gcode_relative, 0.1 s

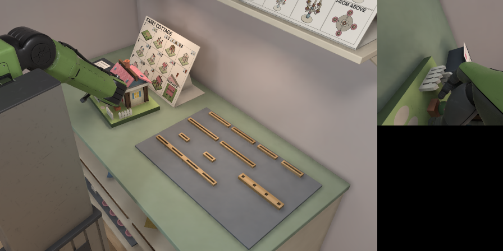R 401 -607 858, -13 -53 -84, 96 -26 1, 23, tips 15 20 125, 15 73 126, 6 43 73, -10 40 65. Base. Camera -795 213 1859, 50 -58 -64, -76 -66 1

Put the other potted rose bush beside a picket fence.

G91 G1 X-0.2 Y-0.5 Z7.5 A-0.6 B-0.2 C-0.3 S22.5
M100 (middle) 0.0 0.6 1.1
